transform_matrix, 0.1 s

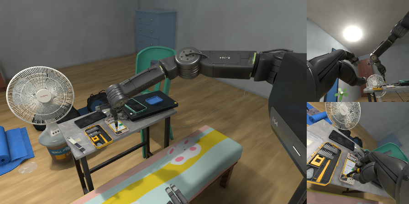R 680 -273 99, -3 -5 -100, 47 -88 3, 6, tips 13 29 104, 19 48 105, 5 49 105, -8 36 46, -19 35 42. L 398 83 110, 53 -82 -19, -42 -7 -90, 41, tips 12 -13 105, 20 -66 106, 5 -66 105, -8 -34 55, -18 -33 50. Camera 416 414 602, 11 -86 -50, -99 -12 0
right matrix: 0.883 0.469 -0.026 0.680 0.468 -0.883 -0.049 -0.273 -0.046 0.031 -0.998 0.099; gripper: 0.006; thumb: 0.013 0.029 0.104; index: 0.019 0.048 0.105; middle: 0.005 0.049 0.105; ring: -0.008 0.036 0.046; little: -0.019 0.035 0.042
left matrix: -0.732 -0.422 0.534 0.398 -0.561 -0.071 -0.825 0.083 0.386 -0.904 -0.185 0.110; gripper: 0.041; thumb: 0.012 -0.013 0.105; index: 0.020 -0.066 0.106; middle: 0.005 -0.066 0.105; ring: -0.008 -0.034 0.055; little: -0.018 -0.033 0.050

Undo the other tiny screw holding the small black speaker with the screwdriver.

right matrix: 0.883 0.469 -0.028 0.680 0.468 -0.883 -0.048 -0.273 -0.047 0.029 -0.998 0.097; gripper: 0.000; thumb: 0.015 0.047 0.097; index: 0.018 0.040 0.102; middle: 0.004 0.040 0.101; ring: -0.008 0.035 0.047; little: -0.018 0.035 0.042
left matrix: -0.732 -0.423 0.534 0.399 -0.562 -0.069 -0.824 0.083 0.386 -0.904 -0.187 0.109; little: -0.018 -0.033 0.049
